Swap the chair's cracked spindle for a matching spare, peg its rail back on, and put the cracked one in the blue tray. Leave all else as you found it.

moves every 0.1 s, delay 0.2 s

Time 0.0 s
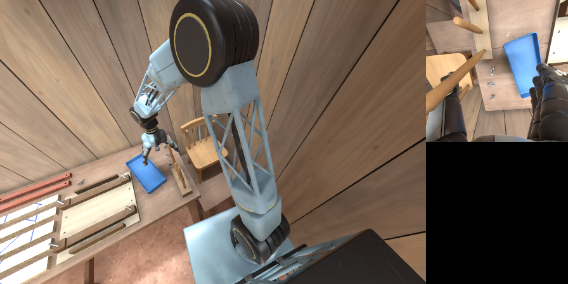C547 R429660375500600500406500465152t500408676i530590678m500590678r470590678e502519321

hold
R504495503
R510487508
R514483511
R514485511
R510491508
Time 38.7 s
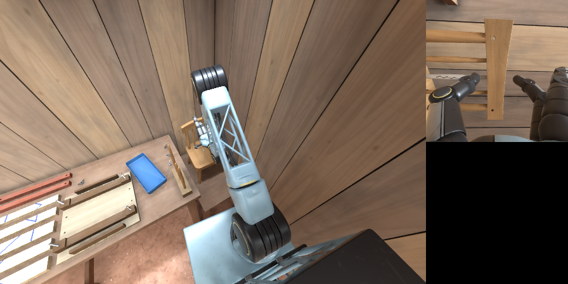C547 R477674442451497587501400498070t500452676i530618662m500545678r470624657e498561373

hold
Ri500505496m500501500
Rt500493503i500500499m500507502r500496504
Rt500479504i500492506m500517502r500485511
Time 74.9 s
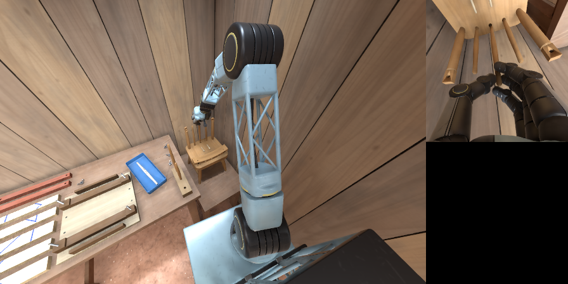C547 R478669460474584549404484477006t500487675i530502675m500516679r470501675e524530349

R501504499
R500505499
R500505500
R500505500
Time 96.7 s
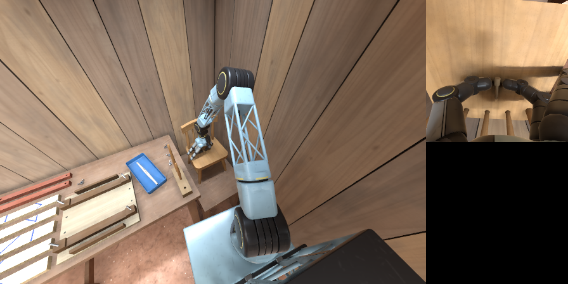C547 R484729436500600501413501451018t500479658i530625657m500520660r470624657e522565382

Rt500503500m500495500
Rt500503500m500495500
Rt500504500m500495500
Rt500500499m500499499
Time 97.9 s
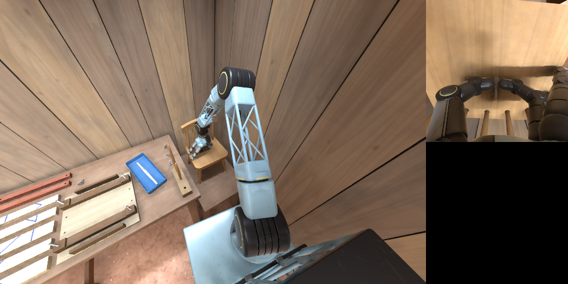C547 R484728436499600501413500451004t500484657i530614666m500512659r470613666e523564381

R495470496i500492505r500492505
R489461492r500492505
R483454487i500494504r500492505
R479451484500500500500r500493503
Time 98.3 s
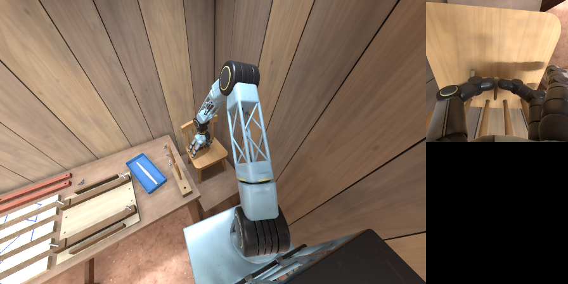C547 R483718435500600501413500451004t500484658i530606671m500512660r470605671e524559378

R478451483500501500500
R477451484i500500499r500497501
R478453485500501500500r500498501
R479456486
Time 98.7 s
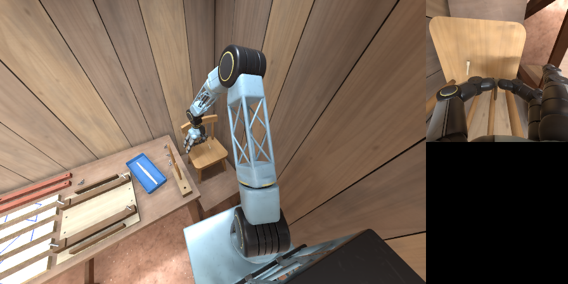C547 R473695428499600502413500452004t500484658i530601674m500512660r470596675e523542364

R481463491500500501500i500496502
R484475499i500494503
R488486506
R490494511
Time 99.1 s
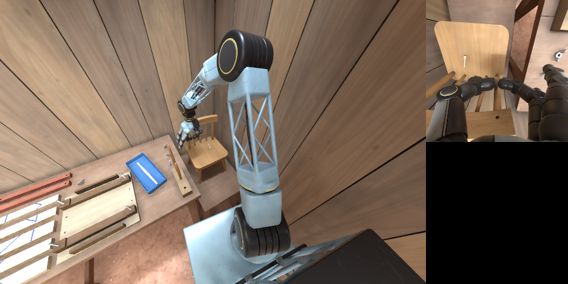C547 R464679424498600503412500452004t500484658i530599675m500512660r470595676e522535355

R493498511
R496500506
R499500502
hold
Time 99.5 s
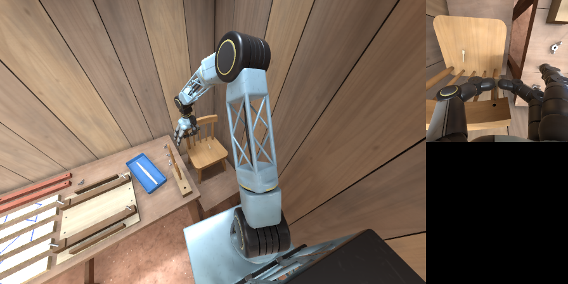C547 R461678428498600502412500452004t500484658i530596676m500512660r470595676e521536357

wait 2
R500499500
R499498501499501499500
R499497502498501498500
R499498503497501498500
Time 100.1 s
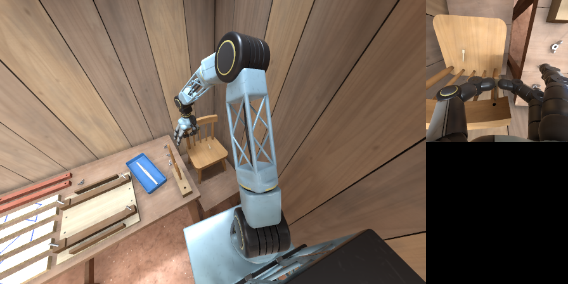C547 R461677428499600502412500452004t500484658i530596676m500512660r470595676e520536357

R499498503
R499499504
R498499504
R497499505
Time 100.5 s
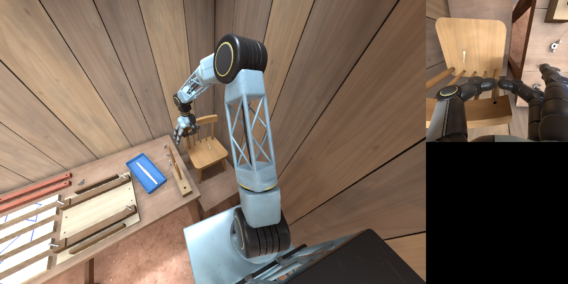C547 R461677429501600499412500453004t500484658i530596676m500512660r470595676e520538358

R497499505
R497500505
R498500505
R498500505
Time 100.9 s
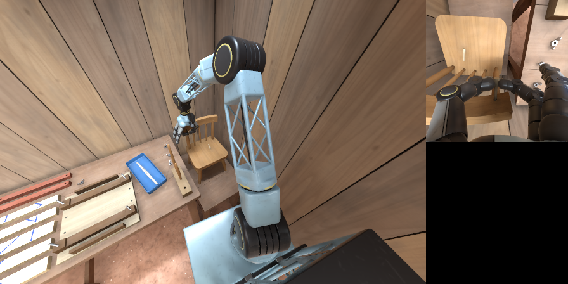C547 R460676431501600499412500453004t500484658i530596676m500512660r470595676e519539359

R498500504
R498500504
R498500505
R497500505
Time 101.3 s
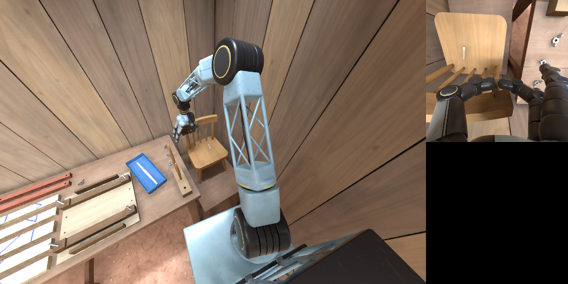C547 R459676433501600499412500453004t500484658i530596676m500512660r470595676e518540361

R498500504
R499500502
hold
hold
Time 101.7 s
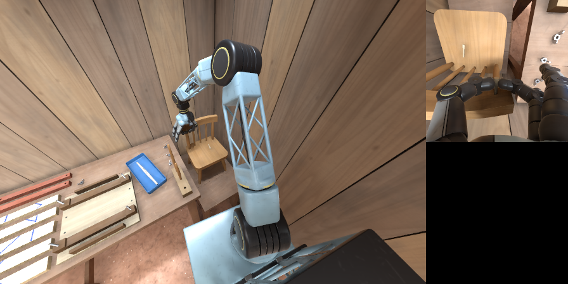C547 R458676435501600499412500453004t500484658i530596676m500512660r470595676e518541362

Rt500503499m500496498
Rt500501500m500499500
Rt500499500m500501500
hold
Rt500498500m500501500
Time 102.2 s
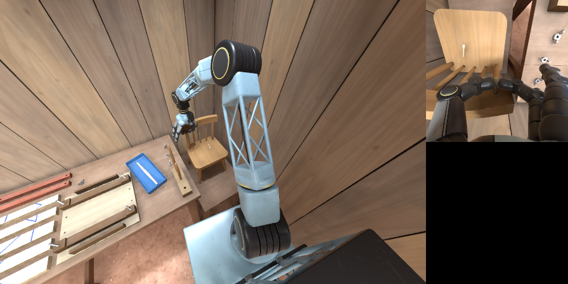C547 R458676435501600499412500453005t500484658i530596676m500512660r470595676e518541362

Rt500496500i500510495m500504500r500510495
Rt500493500i500517490m500508500r500519490
Rt500492500i500517490m500509500r500523486
Rt500495500i500516489m500507500
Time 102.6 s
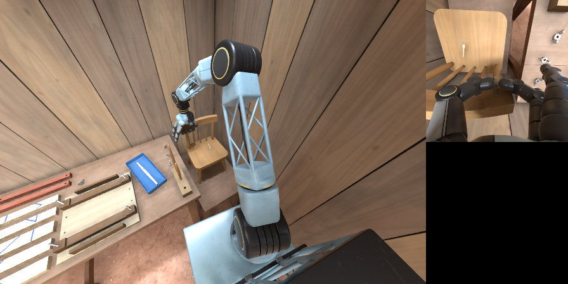C547 R458676435501600499412500453009t500482658i530600674m500514660r470599674e518541362

Rt500497500i500513490
Ri500510492r500505496
Ri500507494
R502500497r500505496
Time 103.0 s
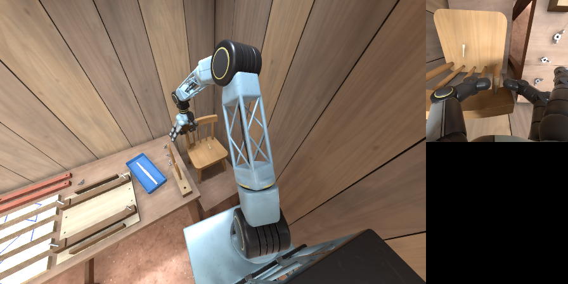C547 R458676435501600499412500453023t500476658i530621660m500522660r470617664e518541362

R505500490r500505496
R505501484503500502500r500504496
R500503482510500505500
R495505483514500507500r500504496
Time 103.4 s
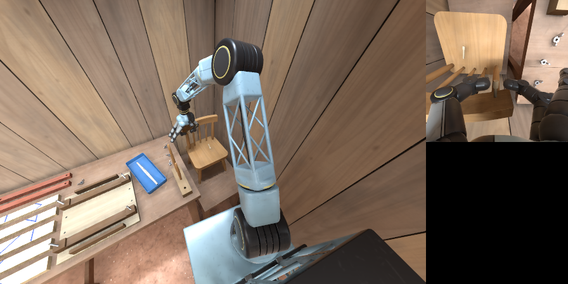C547 R459677432500600500412500453024t500475658i530624657m500522660r470621660e518540361

R491505486514500508500
R491504492511499507500
R493502498507499505500
R495501502504500503500
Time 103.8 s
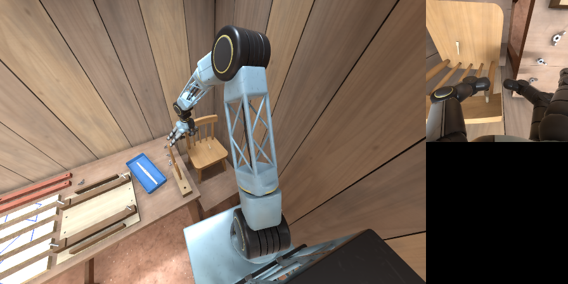C547 R456679426490598519412500453024t500475658i530624657m500522660r470621660e518531350

R497500502502500501500r500505496
hold
Rr500503497
hold
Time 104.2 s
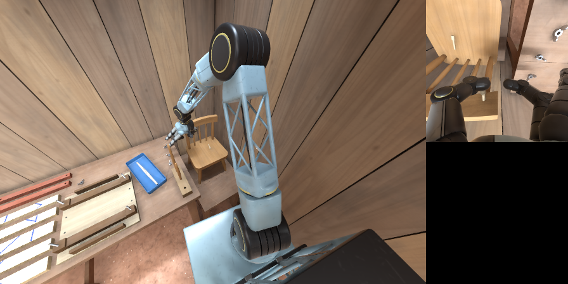C547 R454679427488596523412500453024t500475658i530624657m500522660r470624657e517531349

R500500501
R499500503
R498500504
R498500505
R498500505
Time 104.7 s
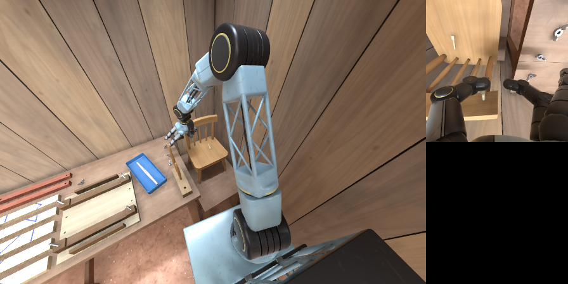C547 R454679428487596523412500453024t500475658i530624657m500522660r470625656e517531349

R498500505
R497500505
R497500505
R498500504
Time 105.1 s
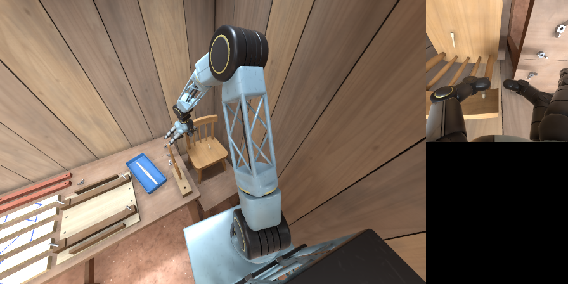C547 R453679430487596523412500453024t500475658i530624657m500522660r470625656e516532351

R498499505
R498499505
R498500506
R498500504
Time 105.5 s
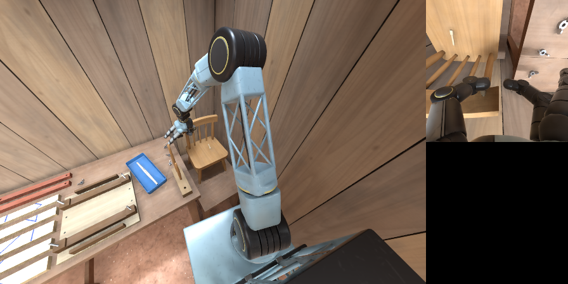C547 R452679432488597523412500452024t500475658i530624657m500522660r470625656e516533352

hold
R500500499
hold
hold
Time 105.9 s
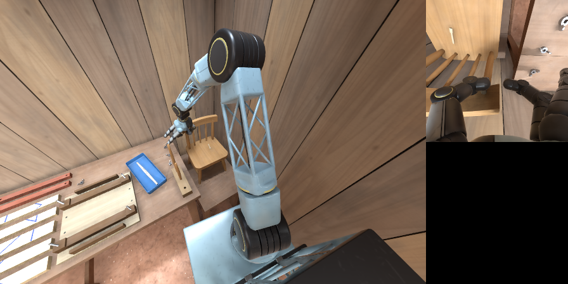C547 R452679433488597523412500453024t500475658i530624657m500522660r470625656e516534353

hold
hold
hold
hold
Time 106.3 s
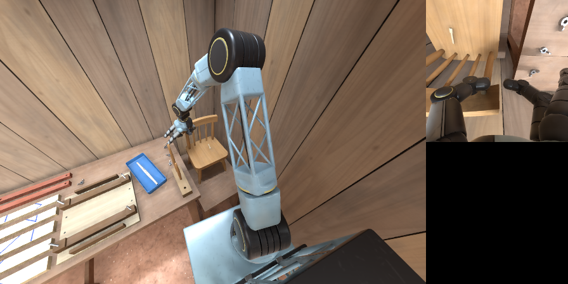C547 R452679433487596523412500453024t500475658i530624657m500522660r470625656e516534352

hold
hold
Rt500501500
hold
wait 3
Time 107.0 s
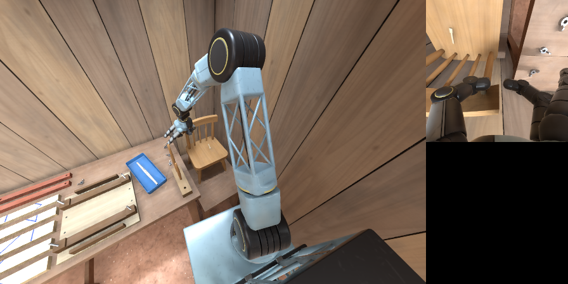C547 R452679433487596523412500453023t500476658i530624657m500522660r470625656e516534352

hold
Rt500500501
hold
hold
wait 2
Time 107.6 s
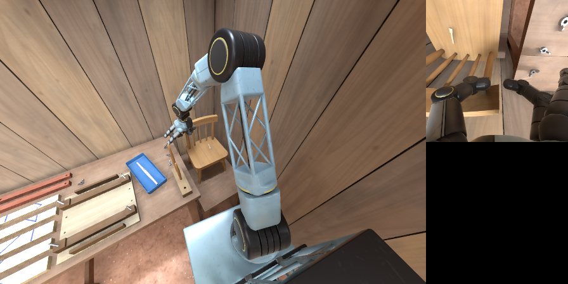C547 R452679433487596523412500453023t500476658i530624657m500522660r470625656e516534352

R506500491
R514503483t500500499
R525511484498500499500
R534523493496500498500
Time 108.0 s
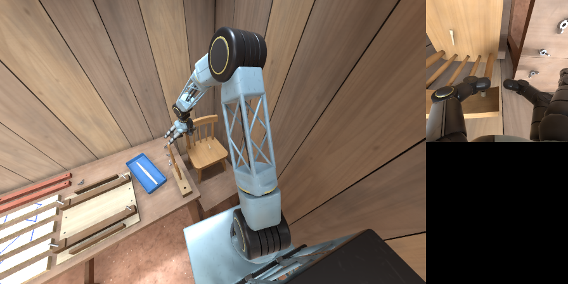C547 R454679429488596523412500453023t500476658i530624657m500522660r470625656e517532350

R537533506494500497500
R538536514494500496500
R536538518494499496500
R535539518493499496500
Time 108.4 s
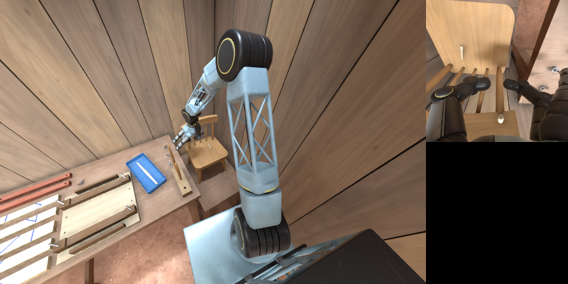C547 R467690429491598517412500453023t500476658i530624657m500522660r470625656e521534355

R535539517493500497500
R536538516494500497500
R534536515495500497500
R530533514496500497500
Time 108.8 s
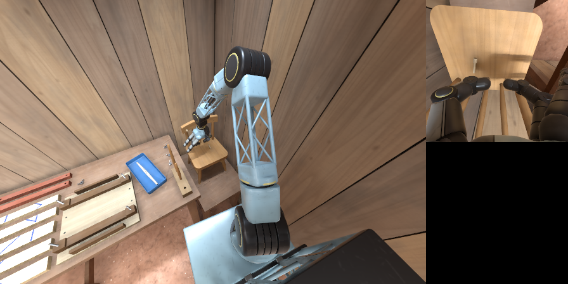C547 R485708437496600506413499451023t500476658i530624657m500522660r470625656e530550372

R523525511497500497500
R516516508498500498500
R508507504499500499500
R503502502
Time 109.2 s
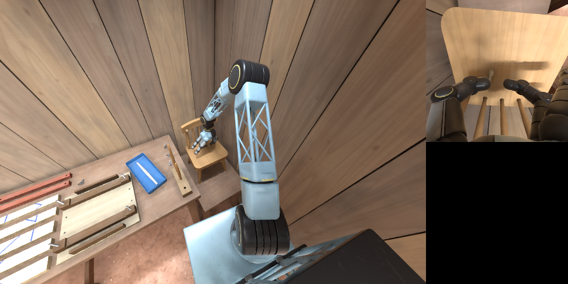C547 R495719441499600501413500451023t500476658i530624657m500522660r470625656e534560379

hold
hold
hold
R501504501500505500500
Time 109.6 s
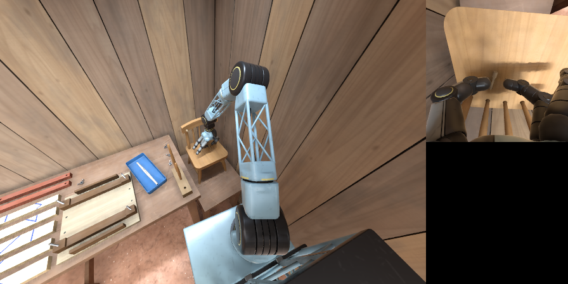C547 R496720442500600500413500451023t500476658i530624657m500522660r470625656e534561380

R502508502500509500500
R502511503500512500500
R501511503500512500500
R500511502500509500500
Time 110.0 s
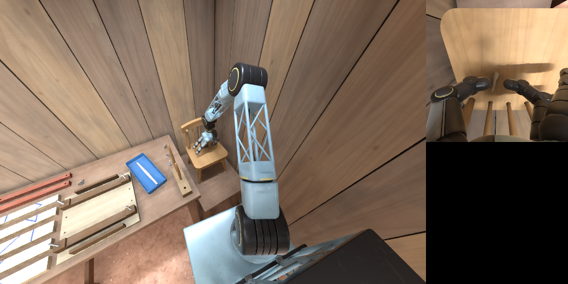C547 R496722442500600500409500459023t500476658i530624657m500522660r470625656e533562380

R500511501500505500500
R500511500
R501510500
R501507500
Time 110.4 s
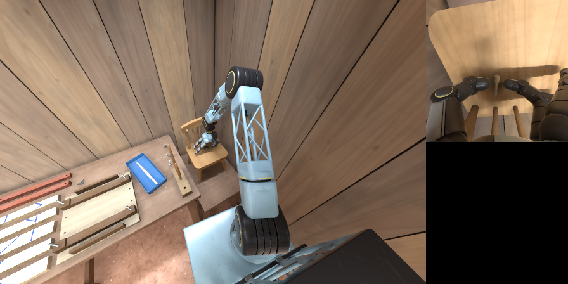C547 R496728443500600500405500470023t500476658i530624657m500522660r470625656e530566383

hold
hold
Rt500501500m500498500
Rt500505500m500495500
hold
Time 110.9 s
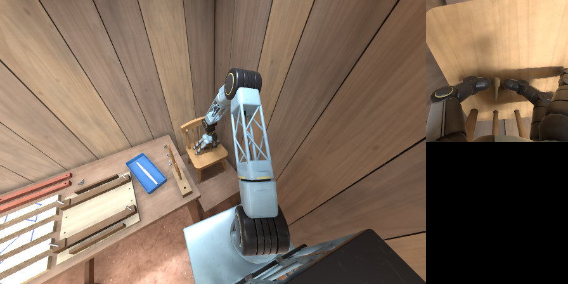C547 R497730443500600500405500470023t500476658i530624657m500522660r470625656e530567384

Rm500495500
Rt500503500m500495500
Rt500503500m500495500
Rt500503500m500495500
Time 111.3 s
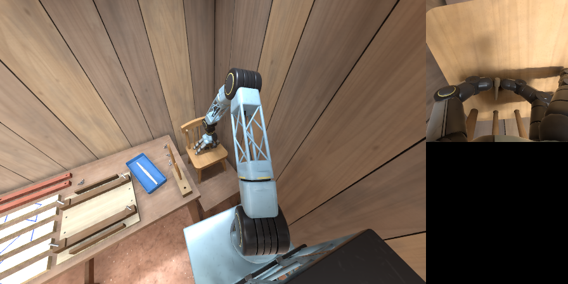C547 R497730443500600500405500470014t500480658i530624657m500517660r470625656e530567384

Rt500504500m500495500
Rt500504500m500495500
Rt500500499m500498499r500499501
Rt500501498i500496504m500495496r500495504
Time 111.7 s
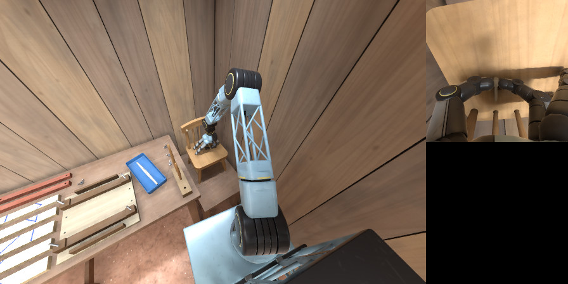C547 R497730443500600500405500470006t500483658i530624657m500512661r470625656e530567384

Ri500494505r500493506
R500500500t500504498i500493506m500495497r500493506
Ri500492506r500492506
Ri500492506m500495499r500492506
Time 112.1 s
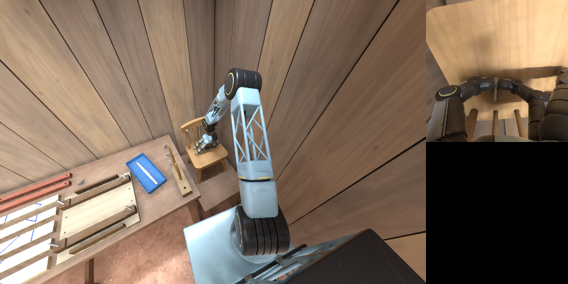C547 R497730443500600500405500470004t500483657i530619661m500511659r470619661e530567384

Rt500504499i500492506m500494498r500492506
Rt500504498i500492505m500493497r500492505
R500500500t500505498i500492505m500492496r500492505
R500496500i500492505r500492505
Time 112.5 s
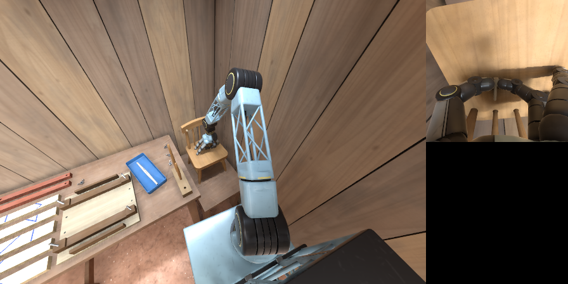C547 R496729443499600500405499470004t500483658i530614665m500511660r470614665e530567384

R501490500i500492505r500492505
R501481500i500492505r500492505
R501472501i500492505r500492505
R505462502500499499500i500491504r500491504
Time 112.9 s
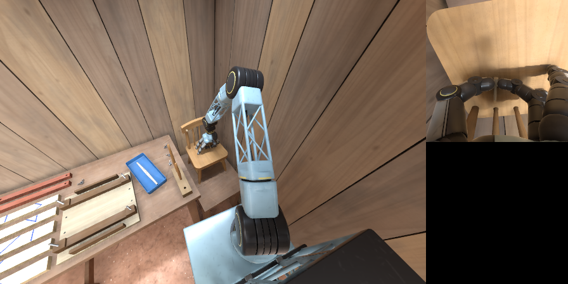C547 R497726443499600500405499470004t500484658i530606670m500511660r470606670e531565383

R509454504500497500500
R513449505500496500500
R516449505500496500500i500498501r500498501
R517449505499495500500
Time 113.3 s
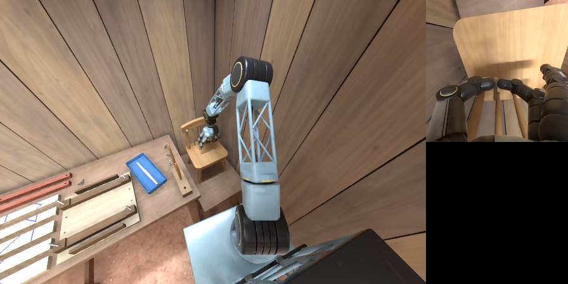C547 R500709444500600501405500467004t500484658i530596675m500511660r470596675e534556376

R518449506499494500500
R522453509499493500500
R522461510499493500500
R516473512499494500500
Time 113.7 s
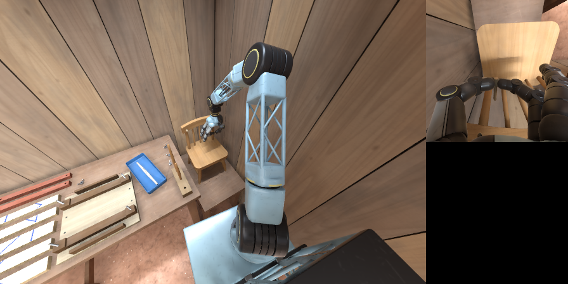C547 R508685447500600501409500458004t500484658i530595676m500511660r470595676e544543365

R507483514
R499492515500498500500
R496497514
R497500508
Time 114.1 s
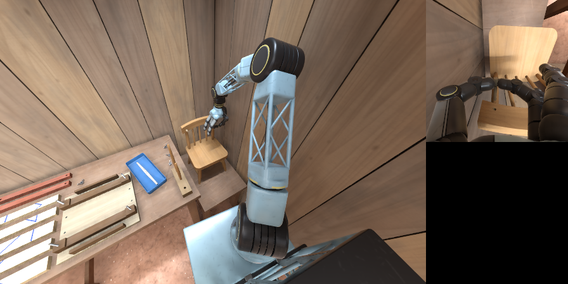C547 R512677452499600500412500453003t500484658i530595676m500511660r470595676e548541363

hold
hold
R500499500
hold
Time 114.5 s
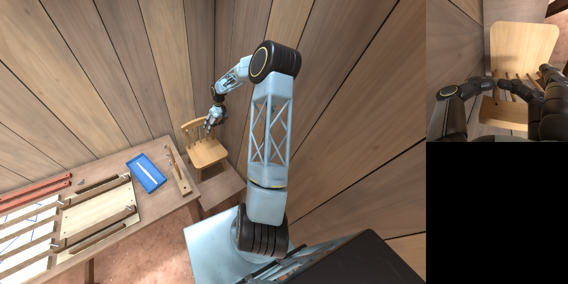C547 R511676455500600500412500453003t500484658i530595676m500511660r470595676e547543365

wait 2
R499500500
R498499501499500499500
R497499502
R497499502499500499500
R498499502
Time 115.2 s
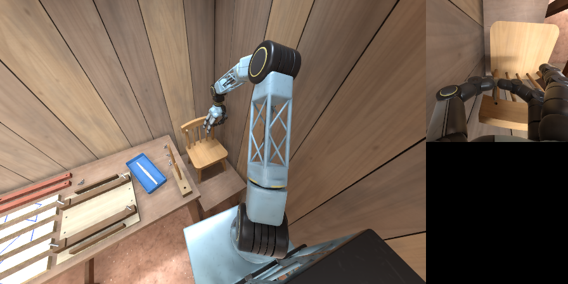C547 R511676455500600500412500453003t500484658i530595676m500511660r470595676e546544366

R497500504
R496500505
R497500504
R497500504
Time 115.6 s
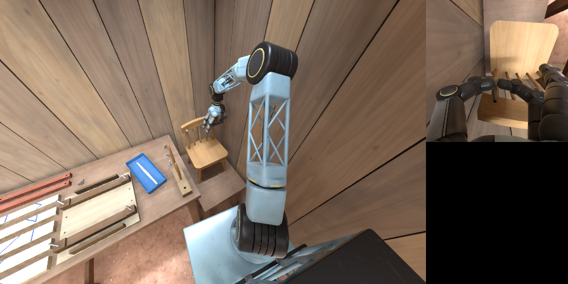C547 R510676456501600499412500453003t500484658i530595676m500511660r470595676e545544366

R497500505
R497500505
R497500504
R497500504
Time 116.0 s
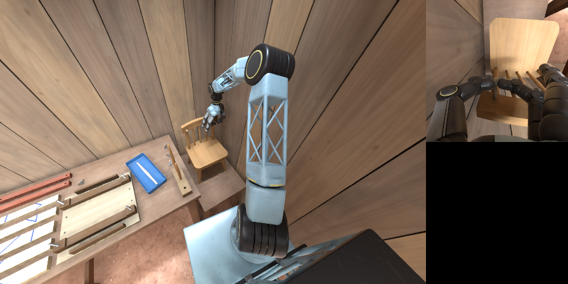C547 R508676458501600499412500453003t500484658i530595676m500511660r470595676e544546368

R497500505
R497499505
R497499505
R498500504
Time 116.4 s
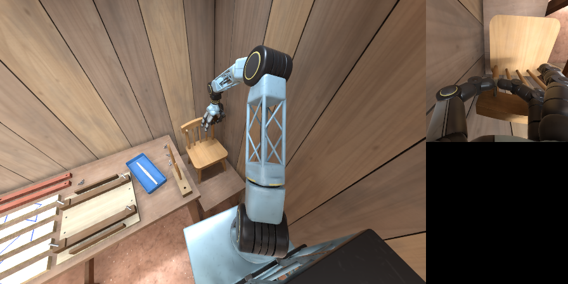C547 R507676460501600499412500453003t500484658i530595676m500511660r470595676e544547369

R499500502
hold
hold
hold
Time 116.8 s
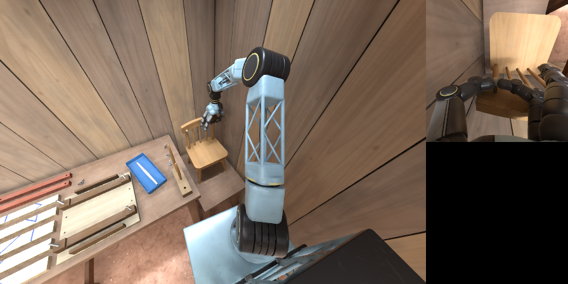C547 R506676462501600499412500453003t500484658i530595676m500510660r470595676e543548370

Rt500503499m500496498
Rt500499500m500499500
Rm500501500
hold
